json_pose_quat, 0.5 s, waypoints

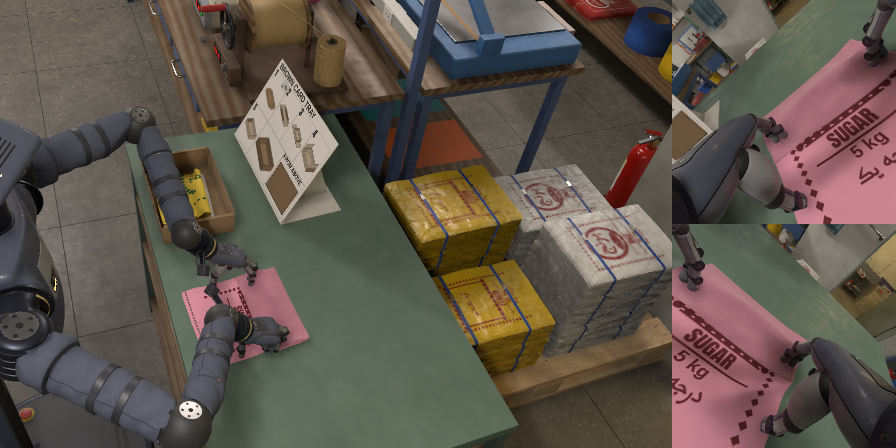R 545 -137 855, 1 3 -100, 99 16 2, 80, tips 15 -2 124, 24 92 125, 6 94 124, -10 40 66, -21 39 60. L 529 69 855, 2 -3 -100, -100 2 -2, 80, tips 15 2 124, 24 -92 126, 7 -94 124, -10 -40 66, -21 -39 60. Base. Camera 245 -1033 2270, 31 62 -72, 93 -34 11
{"right": {"position": [0.545, -0.137, 0.855], "rotation": [0.004, -0.646, -0.763, -0.015], "gripper": 0.080, "thumb": [0.015, -0.002, 0.124], "index": [0.024, 0.092, 0.125], "middle": [0.006, 0.094, 0.124], "ring": [-0.010, 0.040, 0.066], "little": [-0.021, 0.039, 0.060]}, "left": {"position": [0.529, 0.069, 0.855], "rotation": [0.004, 0.701, -0.713, 0.015], "gripper": 0.080, "thumb": [0.015, 0.002, 0.124], "index": [0.024, -0.092, 0.126], "middle": [0.007, -0.094, 0.124], "ring": [-0.010, -0.040, 0.066], "little": [-0.021, -0.039, 0.060]}, "base": [0.000, 0.000, 0.000]}

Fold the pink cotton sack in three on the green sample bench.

{"right": {"position": [0.555, -0.138, 0.848], "rotation": [0.008, -0.647, -0.762, -0.011], "gripper": 0.061, "thumb": [0.015, 0.008, 0.125], "index": [0.024, 0.083, 0.125], "middle": [0.007, 0.084, 0.126], "little": [-0.021, 0.040, 0.058]}, "left": {"position": [0.539, 0.071, 0.848], "rotation": [0.009, 0.702, -0.712, 0.009], "gripper": 0.061, "thumb": [0.015, -0.009, 0.125], "index": [0.024, -0.083, 0.125], "middle": [0.006, -0.084, 0.126], "little": [-0.021, -0.039, 0.059]}}
